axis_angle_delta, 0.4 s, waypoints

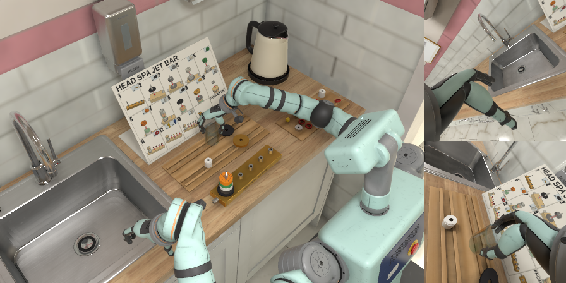R 655 15 97, -1 0 -100, 78 62 0, 45, tips 13 10 105, 20 68 105, 6 67 106. L 356 479 272, 0 1 -100, -91 -42 -1, 81, tips 13 10 103, 18 -89 104, 3 -90 105. Base. Camera -89 690 1118, 50 -46 -73, -68 -73 -1

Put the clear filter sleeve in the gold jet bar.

right position: -7.5 4.4 4.4; rotation: -0.05 0.03 1.00 5.5; gripper: 3.0; thumb: 0.0 1.4 -0.2; index: 0.0 -0.4 0.0; middle: 0.0 -1.0 -0.2
left position: 0.0 0.0 0.0
base: 0.0 0.0 0.0
